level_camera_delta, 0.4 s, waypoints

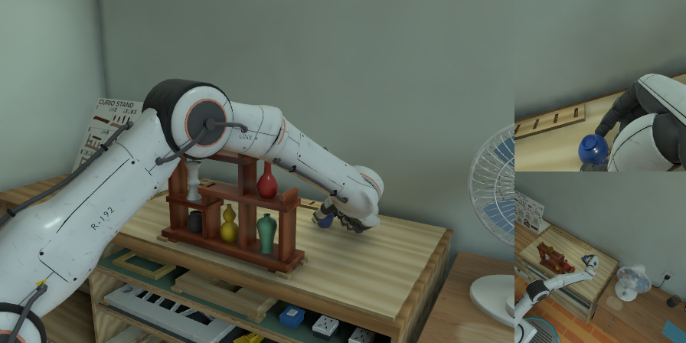R 182 431 1098, -45 63 63, 81 0 58, 24, tips 21 35 176, 22 98 178, 9 62 104, -14 57 92, -30 56 83. Base. Camera 475, 0 28 96, 100 0 0

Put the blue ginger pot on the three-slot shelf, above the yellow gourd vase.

R500497500500500500484t501516497i502486497m500500493r500500493l501501495 B500500500
